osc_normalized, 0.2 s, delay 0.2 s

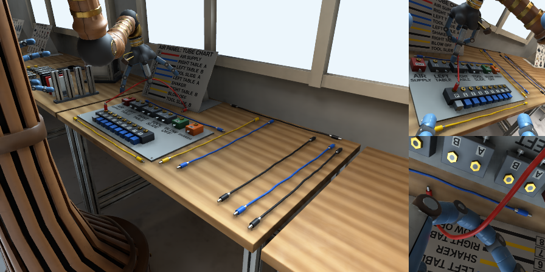R 511 107 138, 20 -9 -98, 42 91 0, 0, tips 0 -7 162, 131 0 169, 0 7 162, -132 0 169. L 123 298 244, 84 -55 2, -19 -26 95, 195, tips 0 110 179, 110 0 179, 0 -109 179, -109 0 179. Camera -220 -1006 505, 63 64 -44, 72 -70 0

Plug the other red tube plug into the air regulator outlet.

[0.038, -0.013, 0.083, 0.016, 0.015, -0.035, 1.00, 0.000, 0.000, 0.000, 0.000, 0.000, 0.000, 0.000, 0.000, 0.000, 0.000, 0.000, 0.000, 0.000, 0.000, 0.000, 0.000, 0.000, 0.000, -1.00, 0.000, 0.000, 0.000, 0.000, 0.000, 0.000, 0.000, 0.000, 0.000, 0.000, 0.000, 0.000]
